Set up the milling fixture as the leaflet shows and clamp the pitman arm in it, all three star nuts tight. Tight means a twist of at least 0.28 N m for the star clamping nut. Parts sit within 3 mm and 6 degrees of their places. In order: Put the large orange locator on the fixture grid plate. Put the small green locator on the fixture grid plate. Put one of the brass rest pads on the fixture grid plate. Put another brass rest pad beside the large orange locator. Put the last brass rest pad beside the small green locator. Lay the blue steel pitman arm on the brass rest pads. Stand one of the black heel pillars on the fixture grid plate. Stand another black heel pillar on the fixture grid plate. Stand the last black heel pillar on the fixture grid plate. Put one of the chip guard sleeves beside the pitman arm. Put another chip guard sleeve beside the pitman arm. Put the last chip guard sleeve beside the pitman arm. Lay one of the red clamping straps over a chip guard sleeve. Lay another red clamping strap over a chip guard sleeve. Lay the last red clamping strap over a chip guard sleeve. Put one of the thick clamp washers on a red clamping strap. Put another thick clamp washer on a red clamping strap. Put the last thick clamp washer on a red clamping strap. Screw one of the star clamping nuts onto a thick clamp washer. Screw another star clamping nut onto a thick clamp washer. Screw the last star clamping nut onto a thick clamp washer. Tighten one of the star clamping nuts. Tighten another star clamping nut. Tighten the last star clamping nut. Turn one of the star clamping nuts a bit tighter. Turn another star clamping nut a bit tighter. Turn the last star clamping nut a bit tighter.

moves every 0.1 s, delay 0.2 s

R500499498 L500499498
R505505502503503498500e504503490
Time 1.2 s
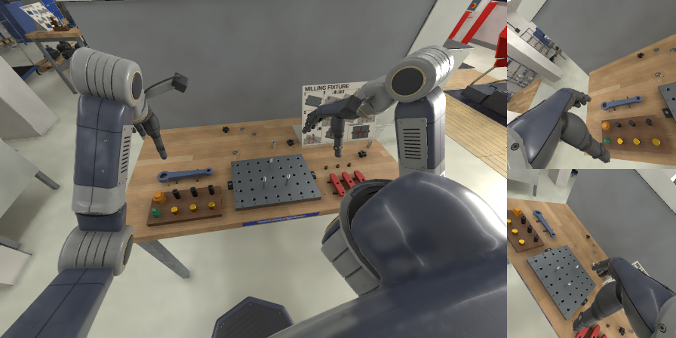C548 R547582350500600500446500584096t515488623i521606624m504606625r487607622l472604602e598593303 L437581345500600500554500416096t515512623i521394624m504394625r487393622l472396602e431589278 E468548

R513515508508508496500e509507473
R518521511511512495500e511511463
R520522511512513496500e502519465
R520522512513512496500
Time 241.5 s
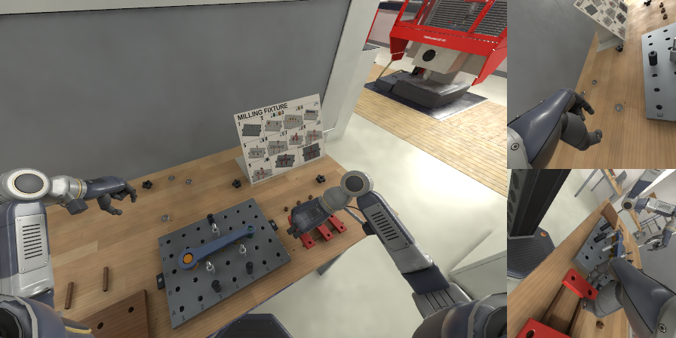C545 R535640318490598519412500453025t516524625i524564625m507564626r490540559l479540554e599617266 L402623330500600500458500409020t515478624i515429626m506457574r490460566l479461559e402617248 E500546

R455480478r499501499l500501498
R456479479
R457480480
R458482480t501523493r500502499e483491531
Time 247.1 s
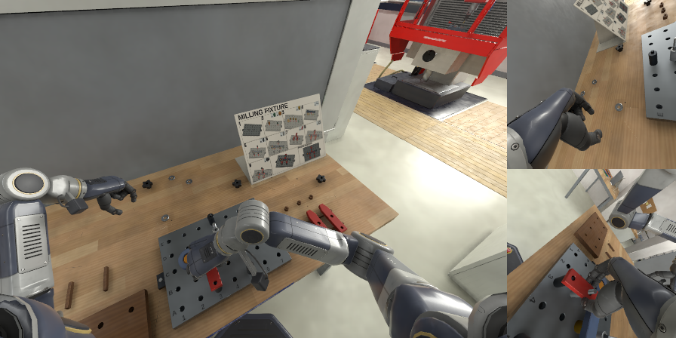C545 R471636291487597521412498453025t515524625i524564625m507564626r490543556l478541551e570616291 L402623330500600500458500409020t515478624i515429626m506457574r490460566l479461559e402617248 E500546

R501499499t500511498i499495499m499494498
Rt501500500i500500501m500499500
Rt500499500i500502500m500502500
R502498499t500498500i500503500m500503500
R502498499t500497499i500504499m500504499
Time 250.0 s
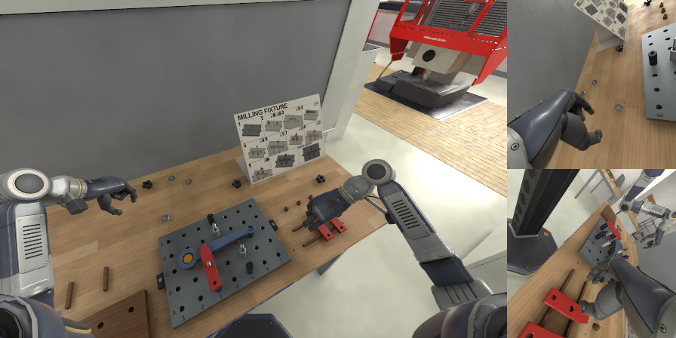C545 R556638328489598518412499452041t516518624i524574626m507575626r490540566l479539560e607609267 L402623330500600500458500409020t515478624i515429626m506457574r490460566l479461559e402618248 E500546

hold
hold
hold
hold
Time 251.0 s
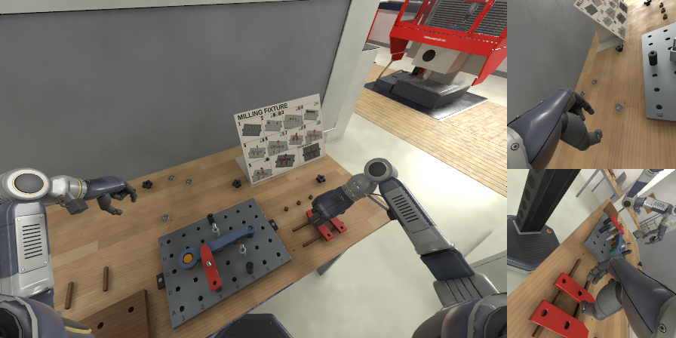C545 R558642331490598518412500453041t516518624i524574626m507575626r490540566l479539560e608608267 L402623330500600500458500409020t515478624i515429626m506457574r490460566l479461559e402617248 E500546

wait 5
R502507499
R504514500500500499500
R503516500
R502514500
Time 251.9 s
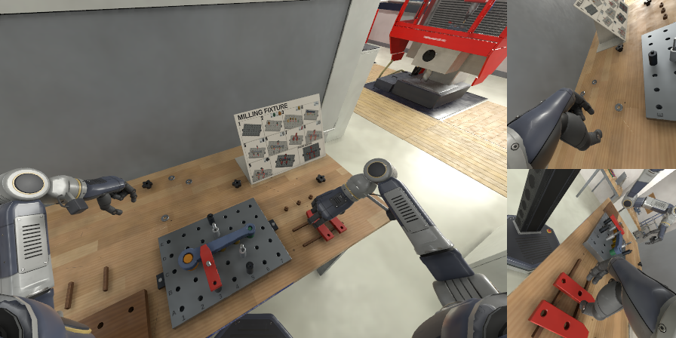C545 R559644331490598518412500452041t516518624i524574626m507575626r490540566l479539560e607609266 L402623330500600500458500409020t515478624i515429626m506457574r490460566l479461559e402617248 E500546

R501511499
R501508499
R501504499
hold
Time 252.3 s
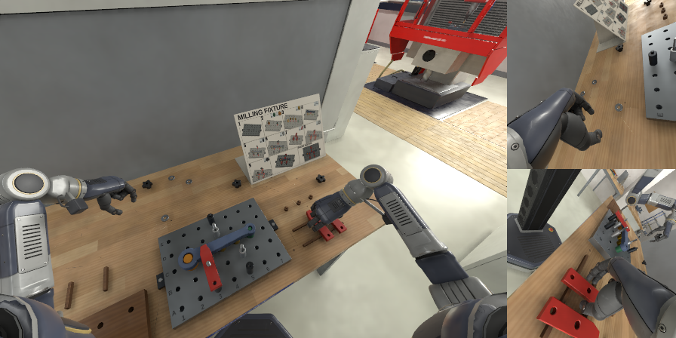C545 R560650331490598518412500452041t516518624i524574626m507575626r490540566l479539560e606611266 L402623330500600500458500409020t515478624i515429626m506457574r490460566l479461559e402617248 E500546

hold
Rt499504500i500495500m500495500
Rt499505500i500494500m500494500
Ri500494500m500494500
Rt500504500i500494500m500494500
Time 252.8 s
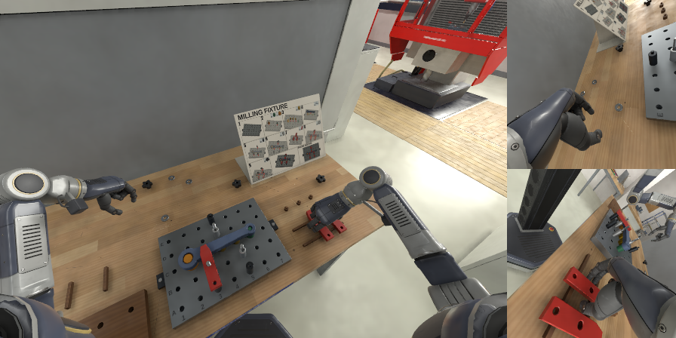C545 R560651331490598518412500453037t515520624i524572626m507572626r490540566l479539560e606611265 L402623330500600500458500409020t515478624i515429626m506457574r490460566l479461559e402617248 E500546

Rt500504500i500499499m500499499
Rt500504500
Ri500496499m500496499
Rt501510498i499491499m499492498r500501498l500500498
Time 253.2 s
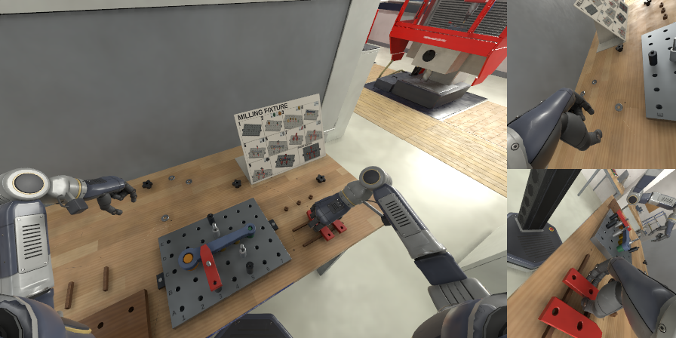C545 R560651331491598518412500453029t515525624i524568625m507568625r490540566l479539560e606611265 L402623330500600500458500409020t515478624i515429626m506457574r490460566l479461559e402617248 E500546

Rt502518495i498487498m499488497r500500497
Rt502521493i498488497m499489496r500500497l501500497
Rt502522493i498488496m500489496r500500497
Rr500500497l501501497
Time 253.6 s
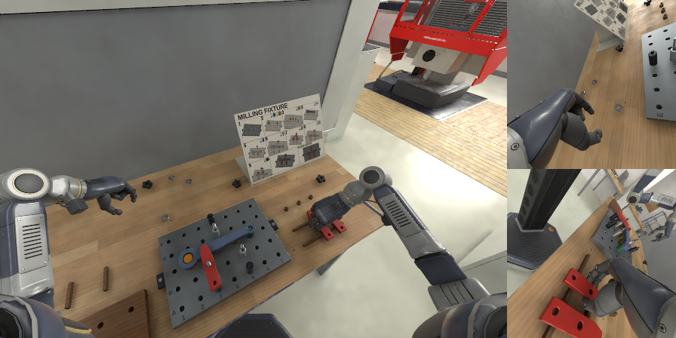C545 R560651331490598518412500452025t515526624i523565626m506566625r490540563l479539558e606611266 L402623330500600500458500409020t515478624i515429626m506457574r490460566l479461559e402617248 E500546

Rr500500497
Ri499488497r500500497l500500498
Rr500501497l500500498
R500498499
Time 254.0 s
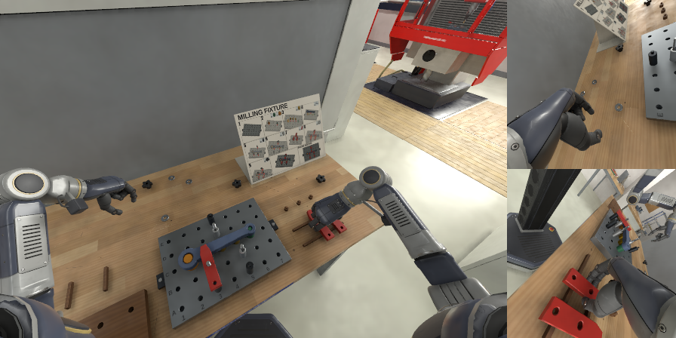C545 R560651331490598518412500452025t515526624i523565625m507565625r490540560l479540555e606611266 L402623330500600500458500409020t515478624i515429626m506457574r490460566l479461559e402617248 E500546

R499490498m499489496l500501498
R496481497
R483478492r499501499l500501498
R468478487e498499504
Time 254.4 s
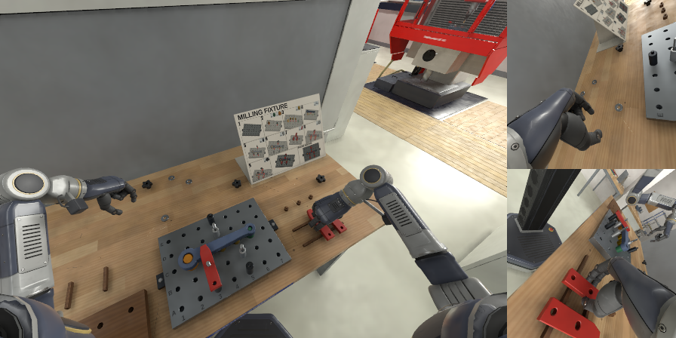C545 R559647330490598518412500453025t515526624i524565626m507565625r490541557l479541552e606610266 L402623330500600500458500409020t515478624i515429626m506457574r490460566l479461559e401617248 E500546

R458480482e496502505
R454481479r500501499l500501500e493504507
R451482478e490505511
R449482479e488503516
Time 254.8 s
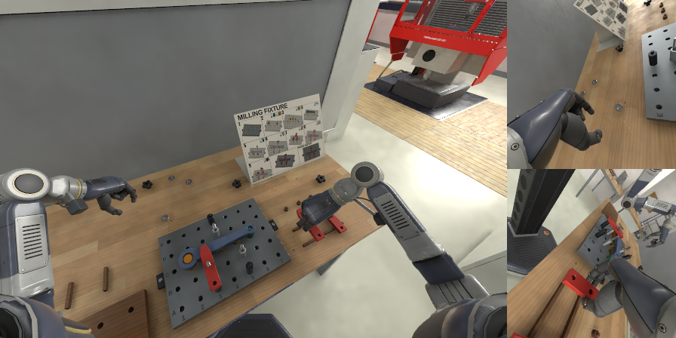C545 R542639323491598519412501453025t515526624i524565626m507565625r490542557l478541551e605611268 L402623330500600500458500409020t515478624i515429626m506457574r490460566l479461559e402617248 E500546

R449483479e486501520
R450484479e485500522
R450484477e483499524
R451484476e481498527
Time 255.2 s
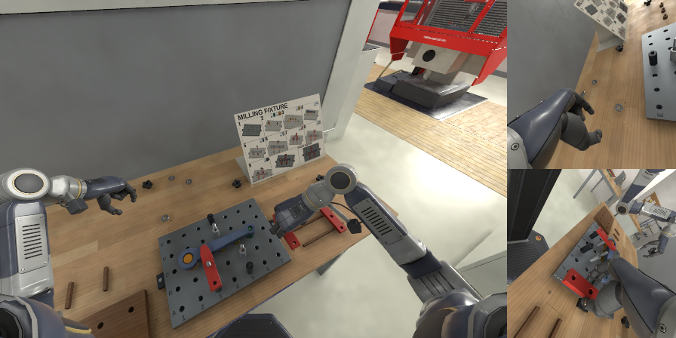C545 R520632314491598518412501452025t515526624i524565626m507565625r490542556l478542551e599612276 L402623330500600500458500409020t515478624i515429626m506457574r490460566l479461559e402617248 E500546

R455483479e479495529
R460484483e478493528
R469493486e482496519
R479502489
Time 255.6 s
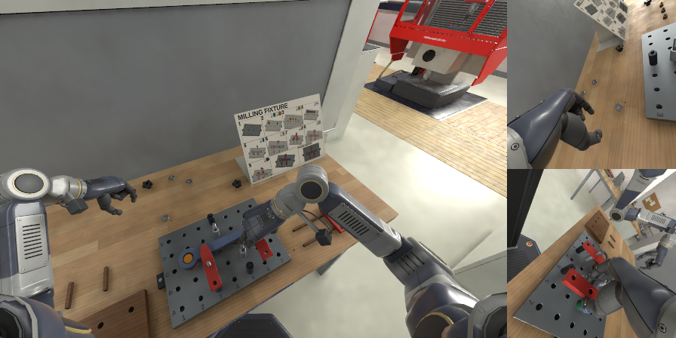C545 R500626305491598518412501453025t515526624i524565626m507565625r490542556l478542551e590610288 L402623330500600500458500409020t515478624i515429626m506457574r490460566l479461559e402618248 E500546

R491504494
R499501497
hold
R501498499
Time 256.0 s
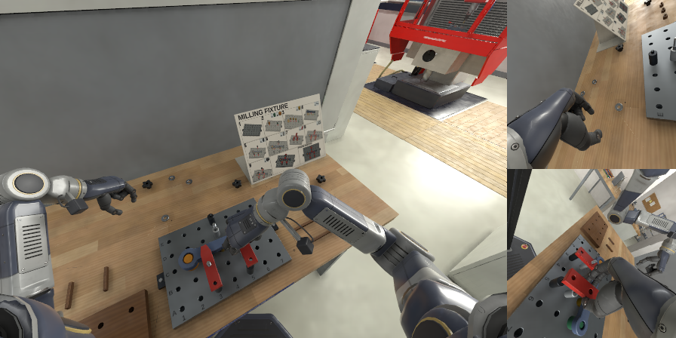C545 R494627303491598518412501453025t515526624i524565626m507565625r490542556l478542551e586610290 L402623330500600500458500409020t515478624i515429626m506457574r490460566l479461559e402618248 E500546

hold
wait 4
R502499499
hold
hold
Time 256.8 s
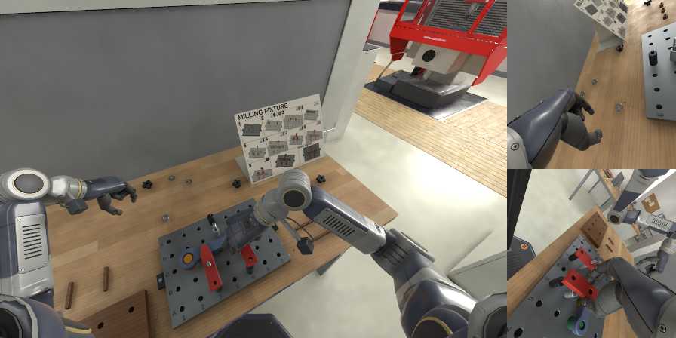C545 R494627303491598518412500453025t515526624i524565626m507565625r490542556l478542551e586610290 L402623330500600500458500409020t515478624i515429626m506457574r490460566l479461559e402618248 E500546

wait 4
R501499498499501503500
R502499497499502505500
hold
R501501499
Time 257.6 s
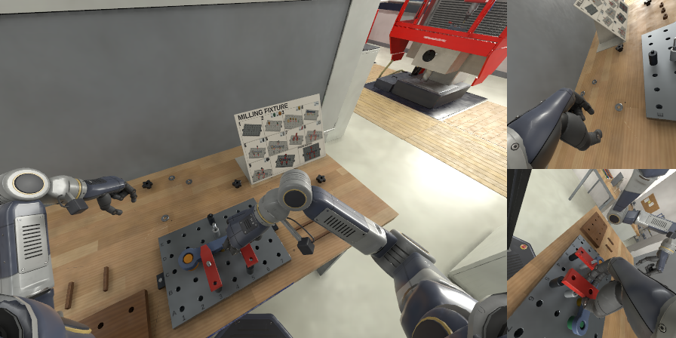C545 R494627302488598517411497454025t515526624i524565626m507565625r490542556l478542551e587612287 L402623330500600500458500409020t515478624i515429626m506457574r490460566l479461559e402617248 E500546

R500502499
R499502499
R499502499
R500502499
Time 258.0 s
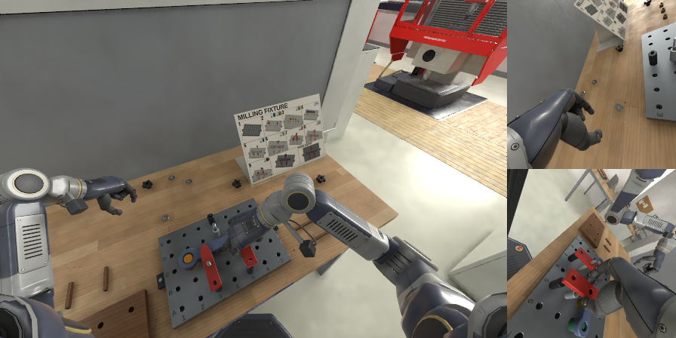C545 R494628302487598518411496454025t515526624i524565626m507565625r490542556l478542551e587613286 L402623330500600500458500409020t515478624i515429626m506457574r490460566l479461559e402618248 E500546

R501503499i498487496r500501499
R501504499
R501504499
R502505499
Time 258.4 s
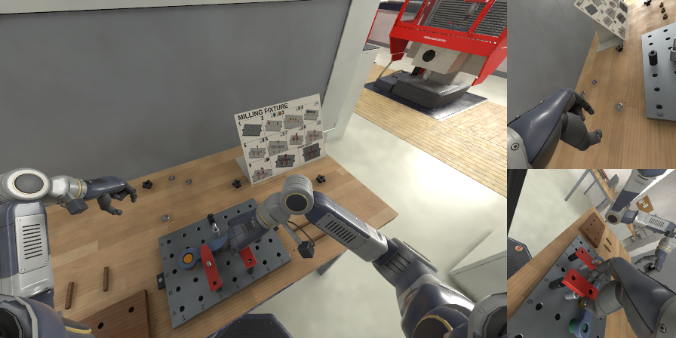C545 R494629302486598518411496454025t515526624i524565626m507565625r490543556l478542551e587614285 L402623330500600500458500409020t515478624i515429626m506457574r490460566l479461559e402617248 E500546

hold
hold
hold
hold
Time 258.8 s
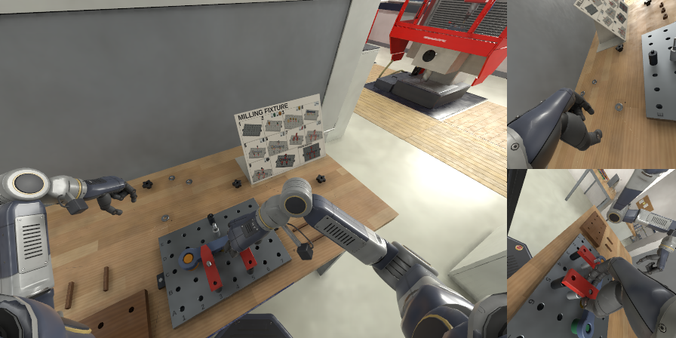C545 R494631302487598518411496454025t515526624i524565626m507566626r490543556l478542551e587615284 L402623330500600500458500409020t515478624i515429626m506457574r490460566l479461559e402618248 E500546

hold
R502504499
R502510499
R502510500
R502507500
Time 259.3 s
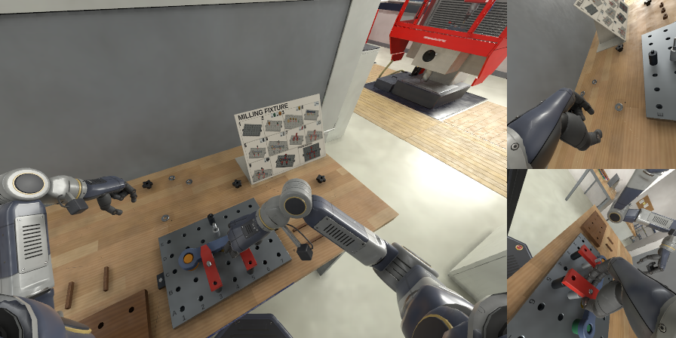C545 R494634302487598518411496454025t514526624i524565626m507566626r490543556l478542551e587616283 L402623330500600500458500409020t515478624i515429626m506457574r490460566l479461559e402618248 E500546

R502504500
hold
hold
hold
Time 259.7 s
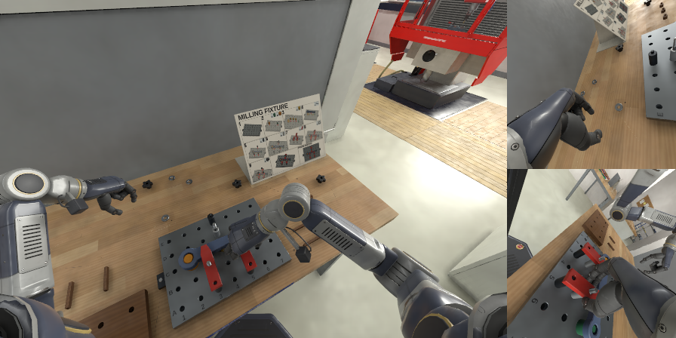C545 R494636303487598517411496454025t514526624i524565626m507566626r490543556l478542551e587617281 L402623330500600500458500409020t515478624i515429626m506457574r490460566l479461559e402617248 E500546

hold
Rt501510498i499493498m500494498 L488490498
Rt500499500i500499500m500499500 L474482497
Rt500498500i500501500m500501500 L464482496
R502498500t500497500i500503500m500502500 L459486496
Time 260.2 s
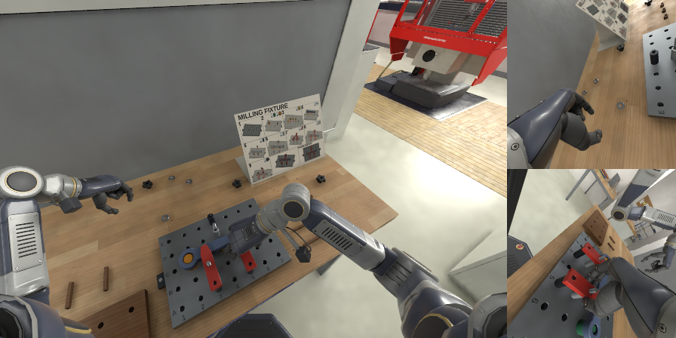C545 R494636303487598517411496454026t514525624i524566626m507567626r490543556l478542551e587617281 L396619329500600500458500409020t515478624i515429626m506457574r490460566l479461559e399614249 E500546

R502497500t500497500i500504500m500503500 L456488496
R502495499t500494500i500508499m500508499r500499502l500499501 L456489497e483479501
R502487498500501500500t501496500r500496503l501498505 L457489498e483477502
R502479499499504501500i500504499m499504499r500499505l500499503 L459489498501499501500e484477504
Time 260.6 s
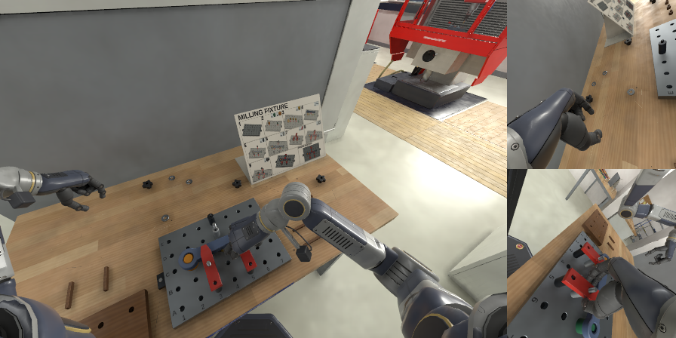C545 R494635303487598518411496454035t514521624i524571626m507571626r490543556l478542551e587616282 L377614328501600500458500409020t515478624i515429626m506457574r490460566l479461559e391606250 E500546

R504478500498510502500r500499504l501499505 L475492499
R508482502497515502500i500499500m500499500r500501505l501499504 L493496499
R513487505497518502500
R517492507497518503500r500500503l500499502
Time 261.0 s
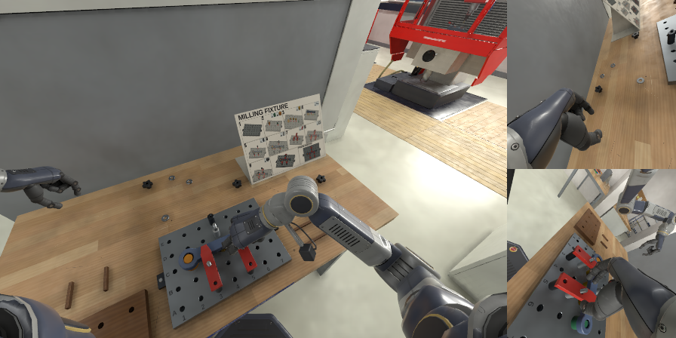C545 R496626303487598517406493467041t515519624i524575625m506575625r490541562l479540557e589615282 L365611328500600500458501409020t515478624i515429626m506457574r490460566l479461559e387600251 E500546

R519497508497518503500r500500502e509508478
R519500507497519502500l500500501
R519501506496519502500r500499501
R519501506497518502500
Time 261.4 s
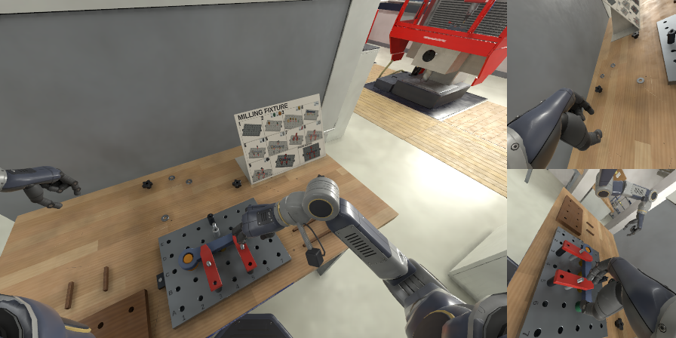C545 R503625307488598516401489495041t515519624i524574625m507575625r490541565l478539559e592619273 L365611328500600500458500409020t515478624i515429626m506457574r490460566l479461559e387600251 E500546

R519501507497518502500
R519501508497518502500 L501499499
R519501509497518501500
R519501509497518501500
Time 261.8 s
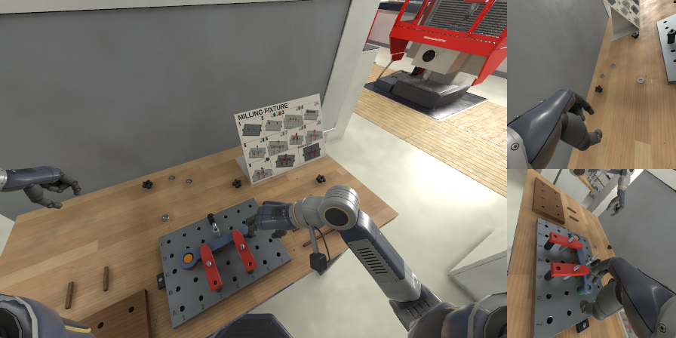C545 R511625311489598514404486523041t515519624i524574625m507575625r490540566l479539559e591624262 L365611328500600500458500409020t515478624i515429626m506457574r490460566l479461559e387600251 E500546

R519500508497519501500
R519500506497519501500
R520500506498518501500
R521500507498518501500e494504485
